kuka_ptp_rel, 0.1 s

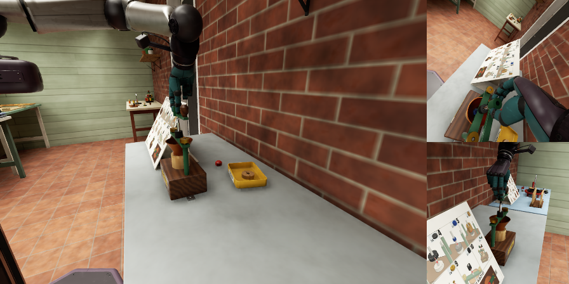R joints 9 81 -73 83 -86 -107 30, 443 -282 267, -4 0 -100, 45 89 -2, 17, tips 15 30 124, 24 62 125, 6 62 125, -10 43 56, -22 42 51. Torso joints 916. Base. Camera 98 -793 348, 67 68 -31, 71 -71 -2

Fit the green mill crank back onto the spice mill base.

PTP_REL {A1 0.37, A2 -0.24, A3 1.31, A4 -0.13, A5 -0.54, A6 1.18, A7 -0.23}
GRIP(2.5)
